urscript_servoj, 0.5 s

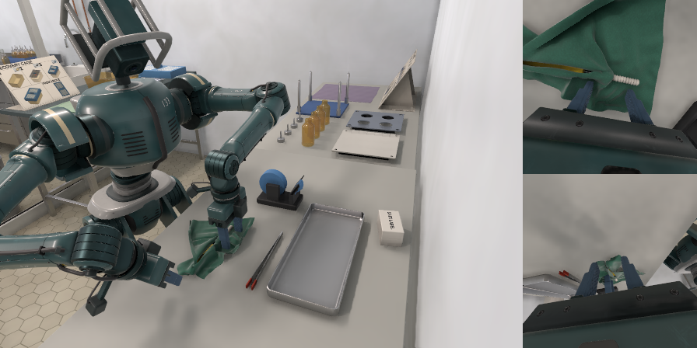R joints 70 60 -67 95 113 -86 -72, 443 -231 936, -15 55 -82, -96 -26 0, 40. L joints 98 8 -104 90 -82 80 -85, 424 -20 895, -1 5 -100, -26 96 5, 58. Torso joints 354. Base. Camera 933 -485 1440, -57 67 -48, 77 63 -5
servoj([1.2156, 1.0505, -1.1629, 1.6647, 1.9788, -1.4959, -1.2588]) # right
rq_move(162) # right
servoj([1.7123, 0.1461, -1.8206, 1.5771, -1.4229, 1.3918, -1.4773]) # left
rq_move(120) # left
set_torso([0.354])
set_base([0.000, 0.000, 0.0000])

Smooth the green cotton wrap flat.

servoj([1.2161, 1.0497, -1.1631, 1.6634, 1.9787, -1.4966, -1.2590]) # right
servoj([1.7130, 0.1931, -1.8255, 1.6311, -1.4371, 1.3764, -1.4691]) # left
rq_move(77) # left
